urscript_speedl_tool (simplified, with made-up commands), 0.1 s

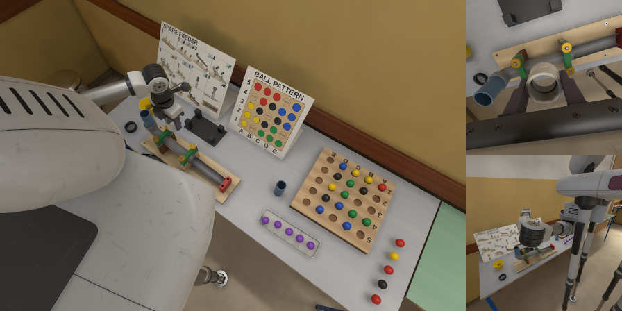R -228 767 528, 0 100 0, 78 0 -63, 49. Base. Camera 1770, -1 89 46, 100 1 0

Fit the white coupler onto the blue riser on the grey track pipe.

speedl(in_tool([-0.072, -0.257, -0.062, 0.03, 0.00, -0.06]), a=5)
rq_move(165)
set_base([0.000, 0.000, 0.00])
